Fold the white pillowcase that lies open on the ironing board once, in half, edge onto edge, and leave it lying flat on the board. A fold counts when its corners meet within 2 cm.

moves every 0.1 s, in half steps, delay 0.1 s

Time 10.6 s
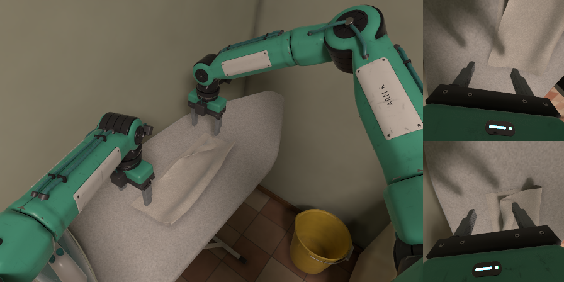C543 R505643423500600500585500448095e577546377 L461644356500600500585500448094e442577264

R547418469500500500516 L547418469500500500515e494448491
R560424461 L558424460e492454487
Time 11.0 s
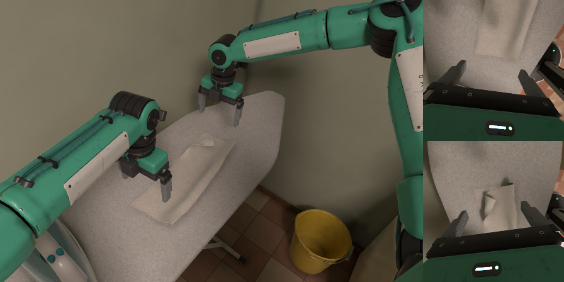C543 R517628416499600501586501448110e593536373 L473629349500600501585501448109e440566261

R551470467 L551470467
R528486480 L528486480498500499500
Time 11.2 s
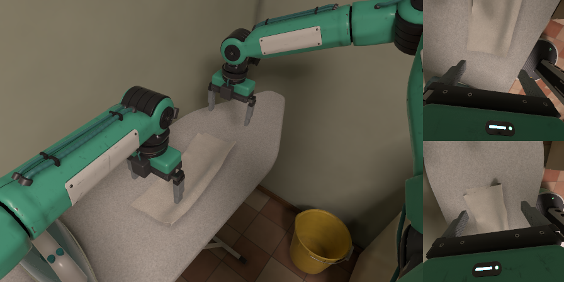C543 R523624412499600501586501448110e600534371 L479625345500600501585501448109e439564260

R508496491
hold
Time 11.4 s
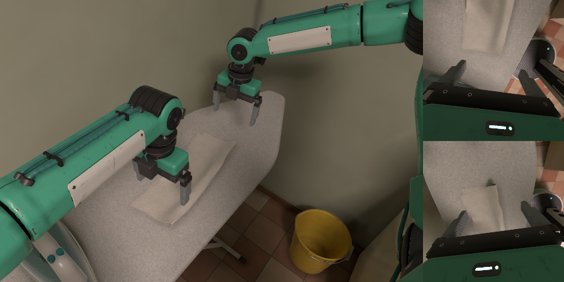C543 R524624411500600500586501448110e601534370 L480625344500600500585500448109e439563260

hold
R479520505500500500473
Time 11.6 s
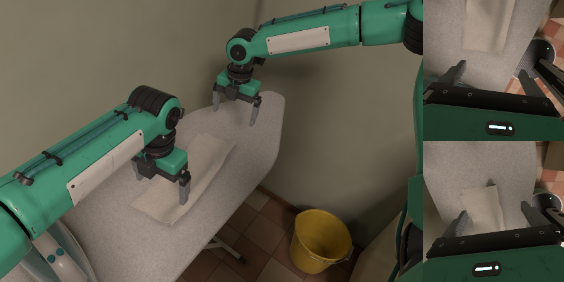C543 R524624412500600500585500448110e601534370 L480625345500600500585500448109e439564260

R457546514500500500460
R444560518500500500460
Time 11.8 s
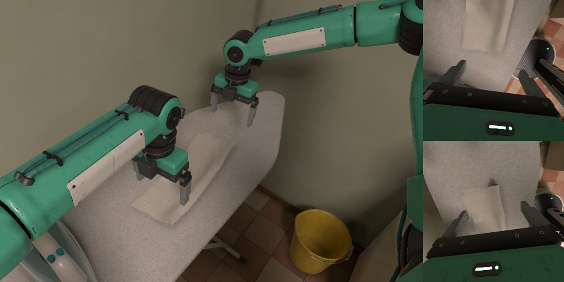C543 R520629413500600500585500448087e595536372 L480625344500600500585500448109e439563260

R444558518500500500460
R446558519502500501460 L501498496
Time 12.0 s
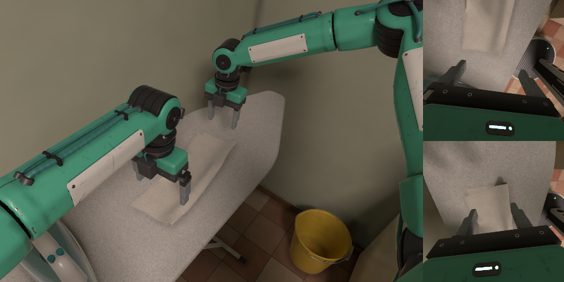C543 R513636416501600500585499448048e587539375 L480625345500600500585500448109e439564260

R447556518502500501460
R447556518502500501471
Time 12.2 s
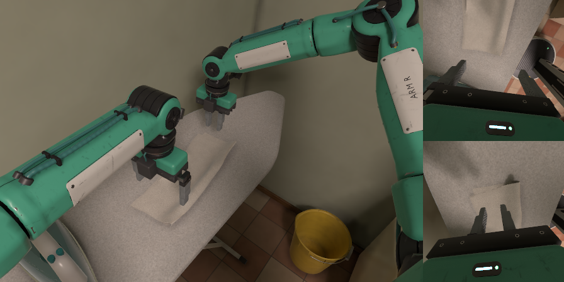C543 R508642418501600500585499448008e579543376 L480625344500600500585500448109e439563260

R450556517
R469550510
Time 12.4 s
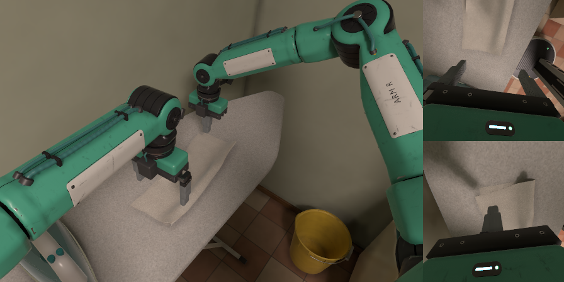C543 R502649420501600500585499448000e572548377 L480625344500600500585500448109e439563260

R489544502
R499530497
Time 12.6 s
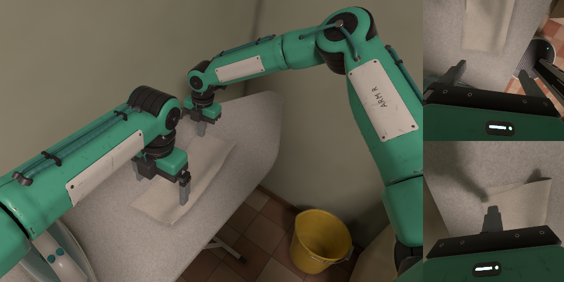C543 R500654421501600500585499448000e569551378 L480625345500600500585500448109e439563260

R504520498
R512508501
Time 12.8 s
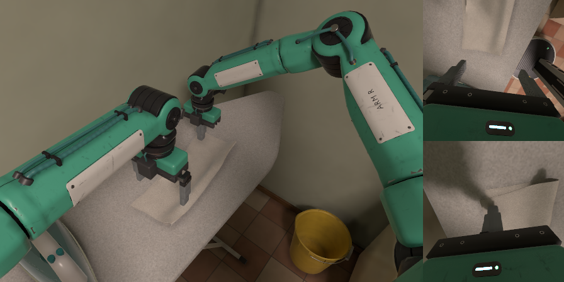C543 R501657421500600500585500448000e569552378 L480625344500600500585500448109e439563260

R519500503 L499498497
R527496506
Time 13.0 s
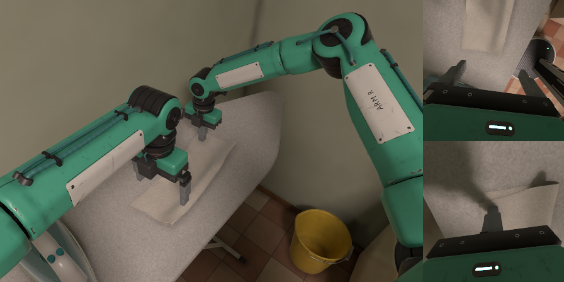C543 R503657421500600500585500448000e571552379 L480625344500600500585500448109e439563260

R532496507
R521494504
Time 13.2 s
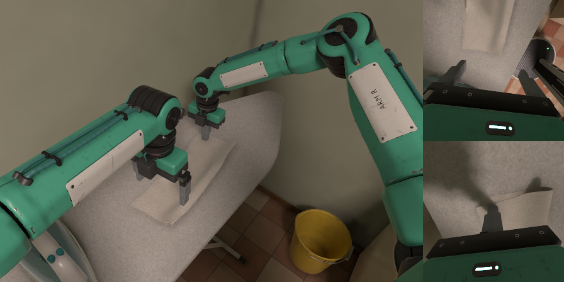C543 R506657422500600500585500448000e573552379 L480625344500600500585500448109e439563260

R509488501500500500520
R501474498
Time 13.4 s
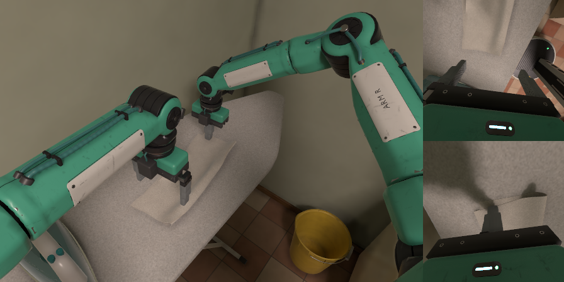C543 R507656423500600500585500448010e574552379 L480625344500600500585500448109e439563260

R498454496500500500540
R499426494500500500540
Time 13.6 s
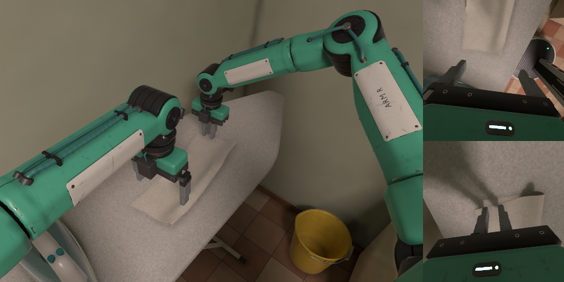C543 R507652423500600500585500448041e576550378 L480625345500600500585500448109e439563260

R500406493500500500540
R501404474500500500540
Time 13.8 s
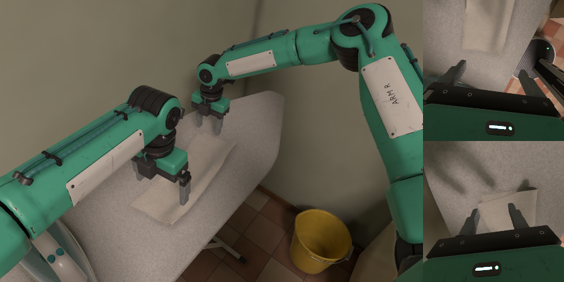C543 R507642422500600500585500448081e578545377 L480625344500600500585500448109e439563260

R499418458
R501452467
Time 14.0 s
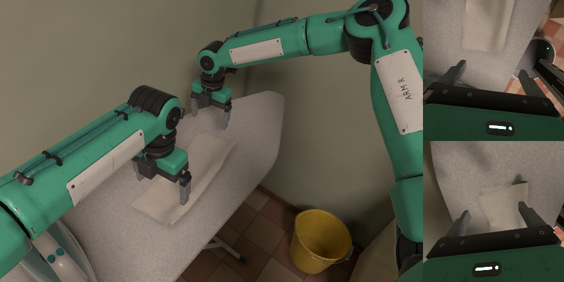C543 R507633418499600500585501448100e581540375 L480625344500600500585500448109e439563260

R500482486
hold
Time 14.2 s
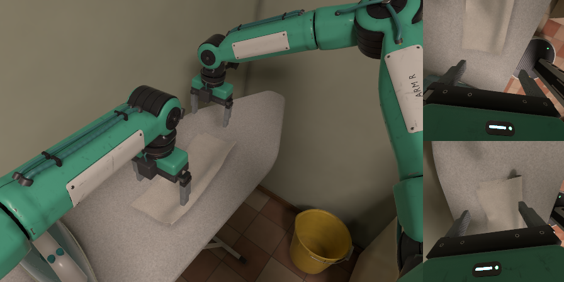C543 R507631417500600500585500448100e582539374 L480625344500600500585500448109e439563260

hold
R492522502500500500467
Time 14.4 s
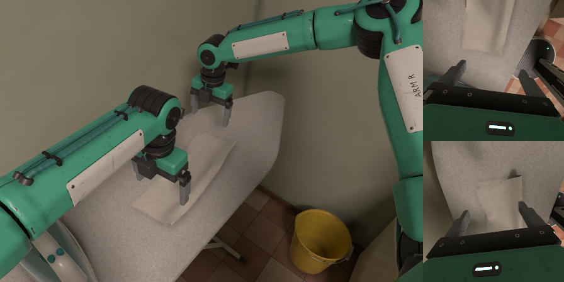C543 R507631417500600500585500448100e582539375 L480625345500600500585500448109e439564260

R485546504501500498460
R483560508501500498460
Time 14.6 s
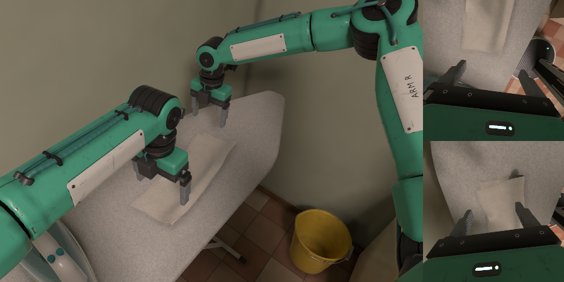C543 R505636418500600500585500448066e579542376 L480625344500600500585500448109e439563260

R482560509500500500460
R482558509502500501460
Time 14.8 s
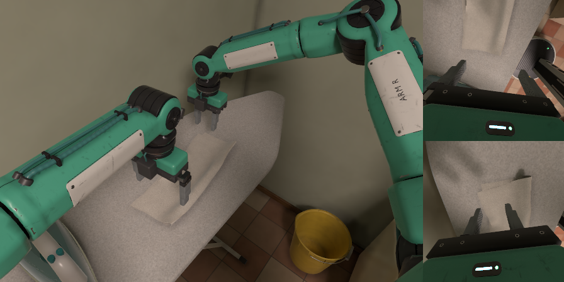C543 R503643419501600500585499448027e575545377 L480625344500600500585500448109e439563260

R483556508502500501473
R491548503
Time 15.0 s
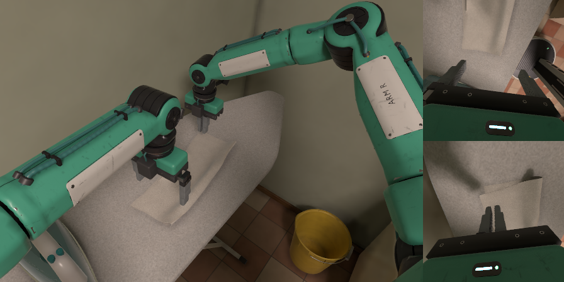C543 R501650420500600500585500448000e571549378 L480625345500600500585500448109e439563260

R498540499
R501530496
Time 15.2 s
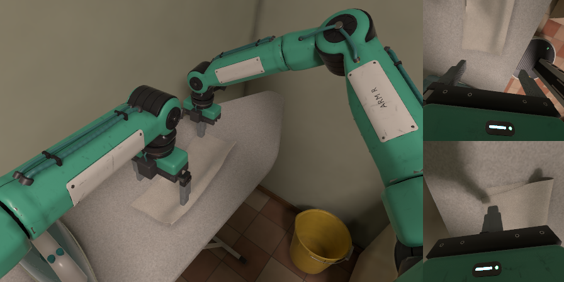C543 R500655421500600500585500448000e570552378 L480625344500600500585500448109e439563260

R501522496
R502512497
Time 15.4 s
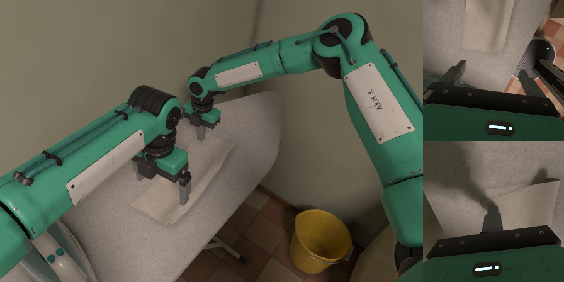C543 R500658420500600500585500448000e569553379 L480625344500600500585500448109e439563260

R501502498
hold
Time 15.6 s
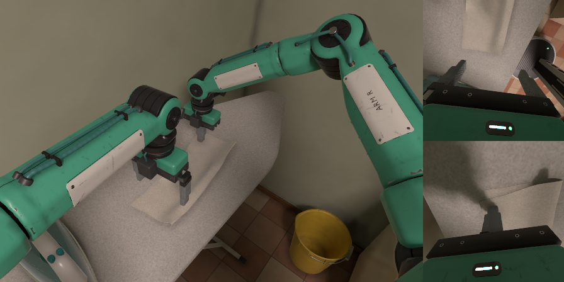C543 R500658420500600500585500448000e569553379 L480625344500600500585500448109e439563260

hold
R507502500
R515502503
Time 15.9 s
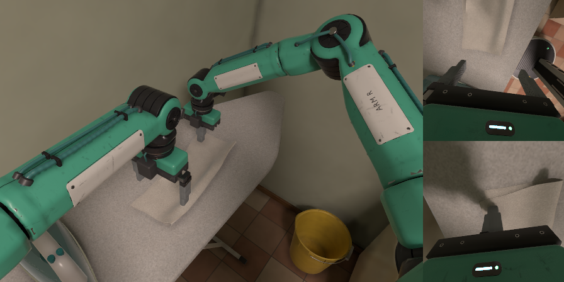C543 R500658420500600500585500448000e569553379 L480625344500600500585500448109e439564260

R521502504
R526502505
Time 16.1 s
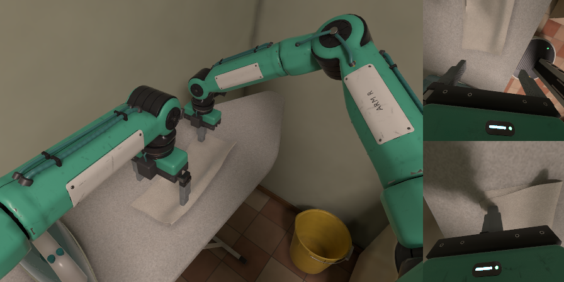C543 R502658421500600500585500448000e571553379 L480625344500600500585500448109e439564260

R524502504
R522502503
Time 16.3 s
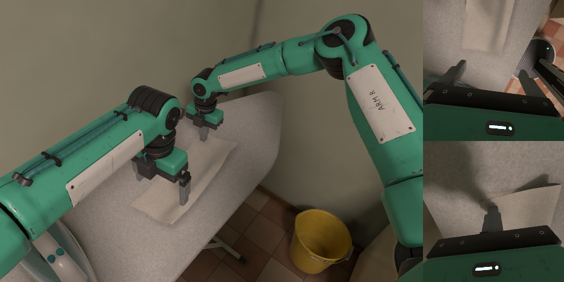C543 R504657422500600500585500448000e572553379 L480625344500600500585500448109e440564260

L499498497
R508502498
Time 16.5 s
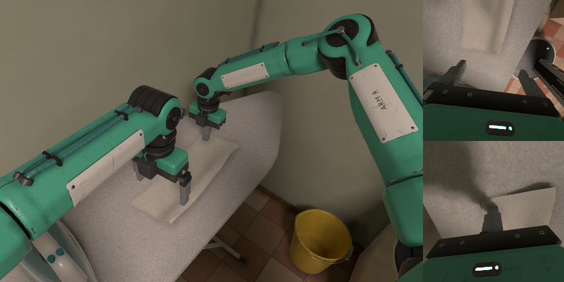C543 R506657422500600500585500448000e574553379 L480625344500600500585500448109e439564260

hold
hold
